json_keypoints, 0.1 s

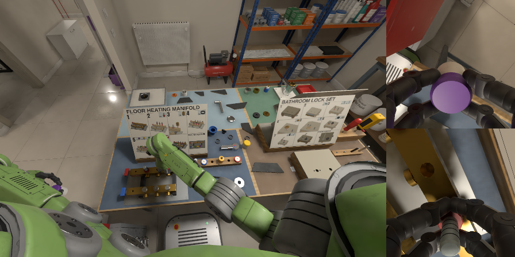R 395 104 91, 0 0 -100, 91 -42 0, 0, tips 19 -5 144, 18 5 145, -18 4 145, -18 -5 145. L 300 558 200, 0 0 -100, 86 51 0, 21, tips 18 19 145, 18 -18 145, -18 -17 145, -18 18 145. Base. Head -6 54. Camera 105 -4 842, 58 -6 -81, -10 -99 0
{"right": {"points": [395.2, 103.8, 211.0, 385.8, 108.3, 91.0, 404.0, 99.9, 91.0], "thumb": [18.8, -4.5, 144.2], "index": [18.4, 4.7, 144.7], "middle": [-18.4, 4.3, 144.7], "ring": [-18.4, -4.7, 145.3]}, "left": {"points": [300.5, 558.2, 320.5, 318.0, 568.6, 200.4, 282.4, 547.3, 200.6], "thumb": [18.4, 19.2, 145.5], "index": [18.4, -18.3, 145.2], "middle": [-18.4, -17.1, 145.0], "ring": [-18.4, 17.9, 145.3]}, "base": [0.0, 0.0, 0.000], "head": [-0.100, 0.950]}

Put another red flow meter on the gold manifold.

{"right": {"points": [395.1, 103.2, 210.4, 388.8, 111.4, 90.4, 400.9, 95.5, 90.3], "thumb": [18.2, 23.8, 124.0], "index": [18.4, -35.4, 111.7], "middle": [-18.4, -36.2, 110.8], "ring": [-18.4, 37.2, 110.1]}, "left": {"points": [300.6, 558.0, 320.8, 311.9, 564.7, 200.7, 289.0, 551.0, 200.8], "thumb": [16.9, 2.8, 138.6], "index": [26.4, 6.7, 133.2], "middle": [-10.4, 5.9, 134.0], "ring": [-10.4, -7.1, 133.3]}, "base": [0.0, -0.1, 0.000]}
